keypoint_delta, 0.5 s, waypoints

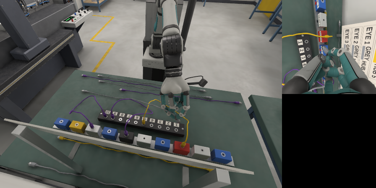R 133 431 273, 11 79 -61, -91 -17 -38, 22, tips 0 23 110, 9 -3 144, -16 -18 81, -6 7 144, -23 -8 146. Base. Camera 619, 0 75 66, 100 0 0

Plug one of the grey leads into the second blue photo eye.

R474541446450500488476475481t500505490i494504495m503502512r507495495
